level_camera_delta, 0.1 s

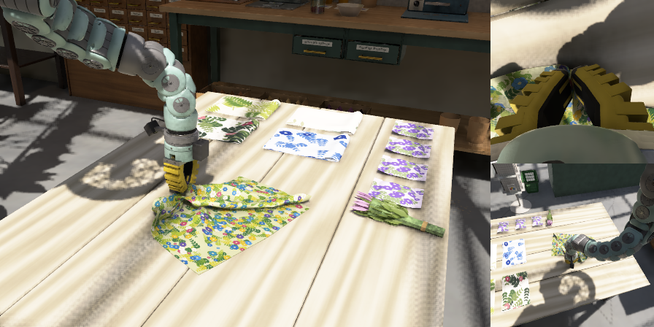R -124 488 904, -2 100 0, 45 1 89, 2. Camera 513, 1 44 90, 100 -2 0

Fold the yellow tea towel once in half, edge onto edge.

R504481488501486500502
